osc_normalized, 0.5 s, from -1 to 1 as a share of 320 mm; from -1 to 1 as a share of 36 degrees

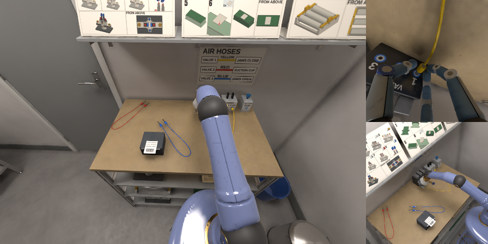R 749 75 48, 45 1 -89, 1 100 1, 17, tips 0 -32 147, 7 4 147, -8 4 147. Base. Camera 20 154 695, 68 3 -73, 4 -100 0

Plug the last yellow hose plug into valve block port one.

[-0.005, -0.001, -0.003, -0.019, -0.062, 0.012, 0.83, 0.000, 0.010, 0.000, -0.008, -0.007, -0.002, 0.010, -0.005, -0.002, 0.000, 0.000, 0.000]
